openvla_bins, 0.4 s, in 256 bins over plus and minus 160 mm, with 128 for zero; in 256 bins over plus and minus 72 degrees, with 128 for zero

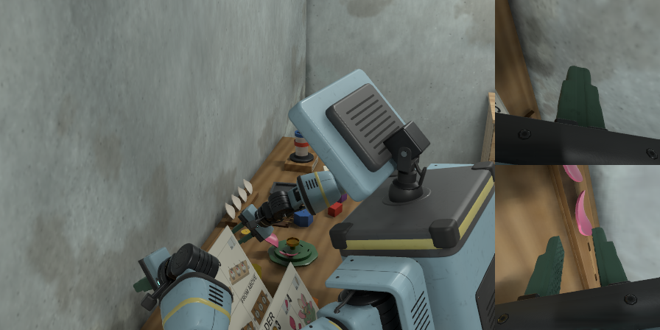R -39 238 1940, -69 54 48, -65 -75 -9, 30. L -233 264 1290, -63 33 70, -47 -88 -1, 0. Base. Camera 1096, -2 -92 -40

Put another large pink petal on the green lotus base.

106 141 141 128 130 129 69 128 128 128 128 128 128 0 128 128 128
